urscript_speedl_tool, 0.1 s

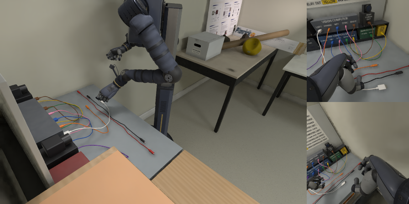R -259 563 1256, -11 53 -84, -99 0 13, 15, tips 17 25 106, 18 68 107, 6 44 74, -10 40 66, -21 39 59. L -279 682 951, -40 87 30, 61 0 79, 14, tips 18 -26 107, 18 -67 108, 6 -44 74, -10 -40 66, -22 -39 59. Base. Camera 786, 4 59 81, 100 -6 0

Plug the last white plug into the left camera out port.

speedl(in_tool([0.000, 0.000, 0.000, 0.00, 0.00, 0.00]), a=5) # right
rq_move(216) # right
set_thumb([0.000, 0.000, 0.000]) # right
set_index([0.000, 0.000, 0.000]) # right
set_middle([0.000, 0.000, 0.000]) # right
set_ring([0.000, 0.000, 0.000]) # right
set_little([0.000, 0.000, 0.000]) # right
speedl(in_tool([0.085, 0.068, 0.117, -0.12, -0.04, 0.26]), a=5) # left
rq_move(218) # left
set_thumb([0.000, 0.000, 0.000]) # left
set_index([-0.010, -0.010, 0.000]) # left
set_middle([0.000, 0.000, 0.000]) # left
set_ring([0.000, 0.000, 0.000]) # left
set_little([0.000, 0.000, 0.000]) # left
set_base([0.000, 0.000, 0.00])
